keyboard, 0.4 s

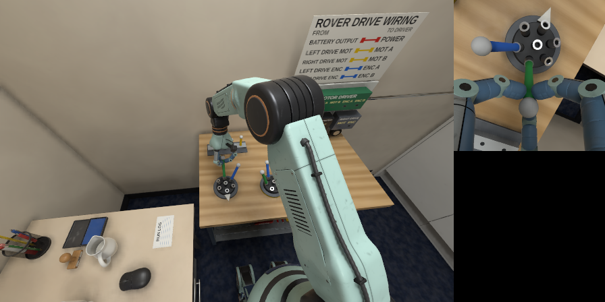R -17 607 416, 6 94 -33, -100 3 -9, 7, tips 0 -13 131, 10 6 131, -9 5 131. Base. Camera 726, 0 78 62, 100 0 0

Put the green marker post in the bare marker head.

> f1 z6 thumb 0 -9 3 index 11 6 5 middle -10 6 5
